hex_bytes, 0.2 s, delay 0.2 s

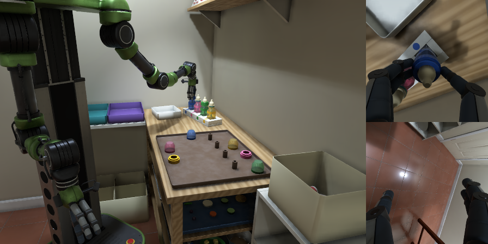R -268 520 553, 46 73 -50, 50 -68 -54, 126, tips 0 -75 146, 12 74 147, -12 74 147. L 71 419 1803, 1 100 0, 36 0 93, 48, tips 0 33 145, 12 -32 147, -12 -32 147. Base. Camera 1350, 0 32 95, 100 0 0

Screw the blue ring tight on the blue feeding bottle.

8008008008008008000008008008008008008008008008007F98037F480480264781C8008457FF8007C87FF8007AD800800800800
